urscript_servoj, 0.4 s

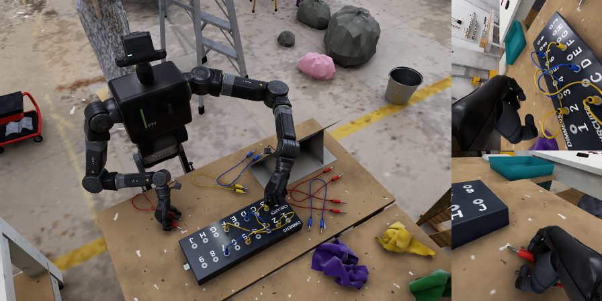R joints 4 24 -56 117 -28 -90 122, 350 -105 2, 41 29 -87, 57 -82 -1, 18, tips 17 24 105, 17 69 107, 6 43 75, -10 41 66, -21 39 59. L joints 77 55 -78 85 99 -49 -61, 576 269 220, 41 10 -91, -25 97 0, 17, tips 17 -24 107, 17 -69 108, 6 -43 74, -10 -41 66, -22 -39 59. Torso joints 382. Base. Camera 1092 -207 1365, -57 28 -77, 47 88 -3
servoj([0.0777, 0.4273, -0.9730, 2.0398, -0.4861, -1.5635, 2.1345]) # right
rq_move(208) # right
set_thumb([0.017, 0.024, 0.105]) # right
set_index([0.017, 0.069, 0.107]) # right
set_middle([0.006, 0.043, 0.075]) # right
set_ring([-0.010, 0.041, 0.066]) # right
set_little([-0.021, 0.039, 0.059]) # right
servoj([1.3523, 0.9643, -1.3688, 1.4833, 1.7206, -0.8592, -1.0614]) # left
rq_move(210) # left
set_thumb([0.017, -0.024, 0.107]) # left
set_index([0.017, -0.069, 0.108]) # left
set_middle([0.006, -0.043, 0.074]) # left
set_ring([-0.010, -0.041, 0.066]) # left
set_little([-0.022, -0.039, 0.059]) # left
set_torso([0.382])
set_base([0.000, 0.000, 0.0000])

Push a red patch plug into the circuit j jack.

servoj([0.0678, 0.3951, -0.9553, 2.0267, -0.5207, -1.6234, 2.1600]) # right
rq_move(204) # right
set_thumb([0.014, 0.021, 0.106]) # right
set_middle([0.006, 0.044, 0.075]) # right
set_little([-0.021, 0.040, 0.059]) # right
set_index([0.017, -0.069, 0.107]) # left
set_middle([0.006, -0.043, 0.075]) # left
set_ring([-0.010, -0.041, 0.065]) # left
set_base([0.000, 0.000, 0.0001])
